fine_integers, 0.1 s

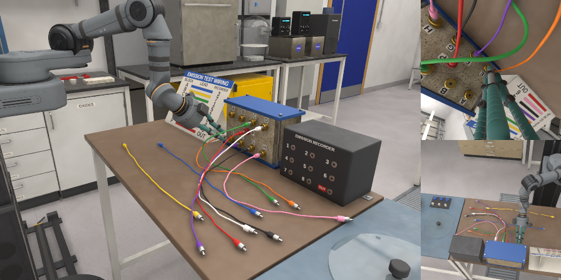R 631 -216 69, 77 -1 -64, -64 0 -77, 16. Base. Camera 2 -1072 473, 53 77 -37, 82 -57 0
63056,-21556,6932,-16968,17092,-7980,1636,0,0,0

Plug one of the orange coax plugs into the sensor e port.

63243,-21658,5590,-16994,17105,-7994,0,3,-5,0
